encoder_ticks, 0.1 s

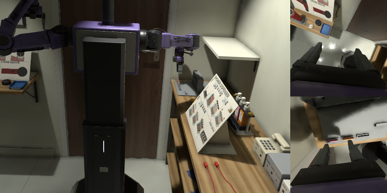R joints 78 61 85 71 -69 -91 -55, 547 -480 105, -3 -10 -99, -100 -5 3, 54. L joints 107 123 126 138 -21 -138 -102, 258 449 453, 41 14 -90, 19 -98 -7, 94. Torso joints 828. Base. Camera -1521 -147 828, 91 -4 -41, -2 -100 5
2940,2746,3011,2857,1263,1015,1427,54,3260,3453,3477,3621,1814,480,890,94,828,0,0,2048

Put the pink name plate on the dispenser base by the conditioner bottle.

2925,2679,3004,2764,1246,1065,1422,54,3260,3454,3478,3622,1815,480,890,94,828,0,0,2048
